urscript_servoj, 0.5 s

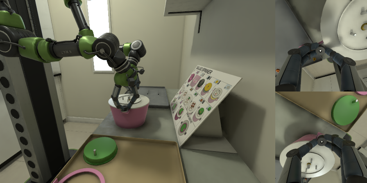R joints -6 9 85 21 -64 143, 560 -138 131, -5 -4 -100, -77 -63 7, 15, tips 0 -17 144, 12 16 145, -12 16 146. L joints -10 14 77 36 -101 76, 523 88 131, 3 4 -100, -46 -89 -5, 16, tips 0 17 144, 12 -15 146, -12 -17 146. Torso joints 800. Base. Camera 727 -580 336, -24 93 -29, 97 25 -1
servoj([-0.1096, 0.1498, 1.4824, 0.3648, -1.1086, 2.4941]) # right
rq_move(224) # right
set_thumb([0.000, -0.017, 0.144]) # right
set_index([0.012, 0.016, 0.145]) # right
set_middle([-0.012, 0.016, 0.146]) # right
servoj([-0.1697, 0.2500, 1.3452, 0.6278, -1.7646, 1.3332]) # left
rq_move(223) # left
set_thumb([0.000, 0.017, 0.144]) # left
set_index([0.012, -0.015, 0.146]) # left
set_middle([-0.012, -0.017, 0.146]) # left
set_torso([0.800])
set_base([0.000, 0.000, 0.0000])

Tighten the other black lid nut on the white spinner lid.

servoj([-0.1436, 0.1239, 1.5157, 0.1714, -1.0093, 2.8473]) # right
rq_move(254) # right
set_thumb([0.000, 0.000, 0.137]) # right
set_index([0.012, 0.002, 0.140]) # right
set_middle([-0.012, 0.001, 0.140]) # right
servoj([-0.1820, 0.2987, 1.2772, 0.5691, -1.9081, 1.0943]) # left
rq_move(254) # left
set_thumb([0.000, 0.005, 0.140]) # left
set_index([0.012, -0.006, 0.143]) # left
set_middle([-0.012, -0.007, 0.142]) # left
set_base([0.000, 0.000, -0.0002])
